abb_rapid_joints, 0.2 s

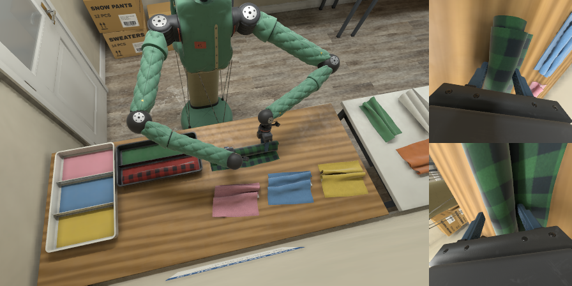R joints 83 22 -103 86 -67 89 -29, 714 4 38, -53 0 -85, 85 0 -53, 72. L joints 66 57 -87 122 42 -73 163, 706 241 35, 47 0 -88, 88 1 47, 53. Torso joints 685. Base. Camera 1195 -180 1272, -42 9 -90, 20 98 1
T_ROB_R: MoveAbsJ [83.0,22.5,-103.0,85.9,-67.2,88.7,-29.5], vmax, fine, tool0;
T_ROB_R: g_MoveTo 71.7;
T_ROB_L: MoveAbsJ [65.7,56.9,-86.8,122.2,42.3,-72.7,162.9], vmax, fine, tool0;
T_ROB_L: g_MoveTo 53.1;
Set_torso [684.9];
Set_base [0.0,0.0,0.0];

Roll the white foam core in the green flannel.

T_ROB_R: MoveAbsJ [84.8,23.7,-104.0,90.7,-73.8,83.6,-26.0], vmax, fine, tool0;
T_ROB_L: MoveAbsJ [67.8,55.5,-86.8,119.2,52.3,-75.2,158.8], vmax, fine, tool0;
T_ROB_L: g_MoveTo 49.3;
Set_torso [686.5];
